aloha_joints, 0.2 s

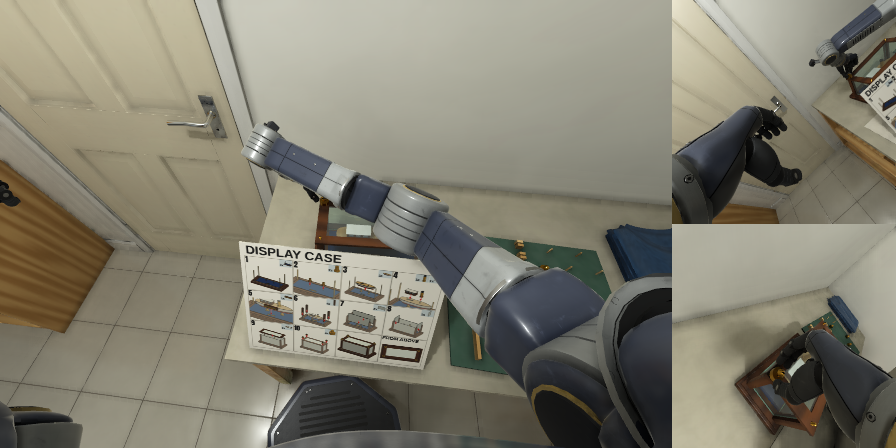R joints -14 63 -57 36 17 -106 121, 580 -48 985, 0 0 -100, 18 -98 0, 23, tips 13 28 124, 23 66 125, 7 67 126, -10 41 62, -21 40 56. L joints 95 67 -45 102 99 -94 -28, 377 413 1259, 18 -11 -98, -85 49 -21, 66, tips 15 -6 125, 21 -87 125, 4 -87 125, -12 -88 122, -27 -89 109. Torso joints 728. Base. Head -9 56. Camera 103 -8 1577, 54 -8 -83, -15 -99 0
[1.651, 1.172, -0.785, 1.775, 1.732, -1.644, -0.480, 0.69, 0.015, -0.006, 0.125, 0.021, -0.087, 0.125, 0.004, -0.087, 0.125, -0.012, -0.088, 0.122, -0.027, -0.089, 0.109, -0.252, 1.099, -0.993, 0.636, 0.296, -1.846, 2.107, 0.24, 0.013, 0.028, 0.124, 0.023, 0.066, 0.125, 0.007, 0.067, 0.126, -0.010, 0.041, 0.062, -0.021, 0.040, 0.056, 0.728, 0.000, 0.000, 0.000, -0.149, 0.986]

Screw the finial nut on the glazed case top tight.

[1.651, 1.172, -0.785, 1.778, 1.732, -1.644, -0.478, 0.69, 0.015, -0.006, 0.125, 0.021, -0.087, 0.125, 0.004, -0.088, 0.125, -0.012, -0.088, 0.122, -0.027, -0.090, 0.109, -0.191, 1.061, -1.036, 0.764, 0.269, -1.827, 2.011, 0.25, 0.014, 0.027, 0.125, 0.023, 0.066, 0.125, 0.007, 0.066, 0.125, -0.010, 0.040, 0.064, -0.021, 0.040, 0.057, 0.728, 0.000, 0.000, 0.000, -0.148, 0.986]
